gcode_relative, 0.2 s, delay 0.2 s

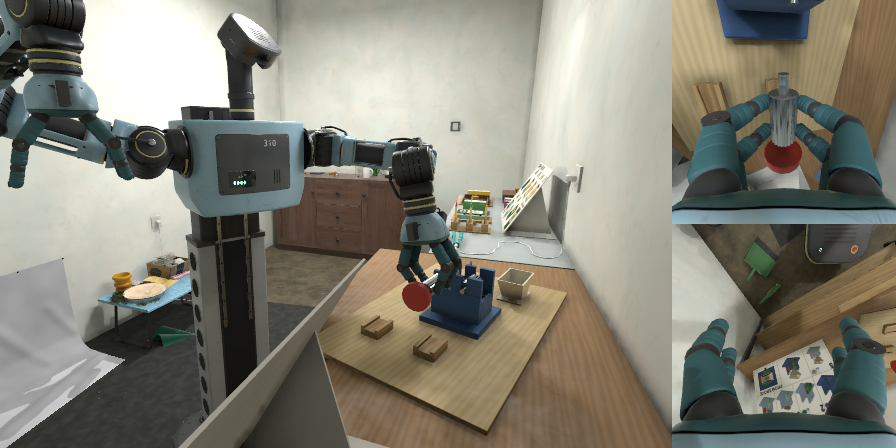R 330 -383 357, 0 0 -100, 0 100 0, 112, tips 19 -66 131, 19 66 131, -19 66 131, -19 -66 131. L 585 126 136, 24 3 -97, 95 21 24, 22, tips 18 19 130, 19 -20 131, -19 -20 130, -19 19 131. Base. Camera 1002 -423 416, -77 59 -24, 61 79 0

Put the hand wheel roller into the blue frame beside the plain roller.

T1 G91 G1 X0.2 Y-0.3 Z-0.2
T2 G91 G1 X-8.1 Y22.4 Z7.7 A1.2 B-5.9 C0.0 S7.6
T2 M100 (thumb) 0.0 0.6 1.0
